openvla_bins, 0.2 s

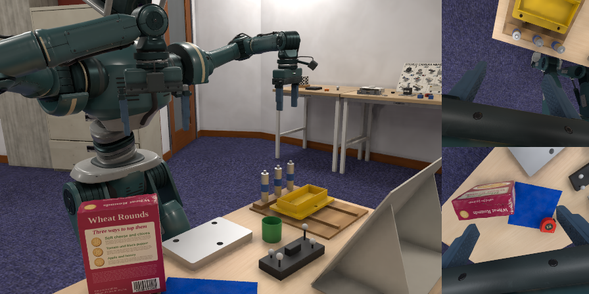R -133 -42 766, 3 97 26, 96 -10 27, 110. L 223 -141 1238, 3 96 26, -68 22 -71, 78. Base. Camera 1249, -3 -97 -26

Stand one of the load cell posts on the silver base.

122 131 126 129 156 136 255 123 140 124 126 128 128 173 128 128 128
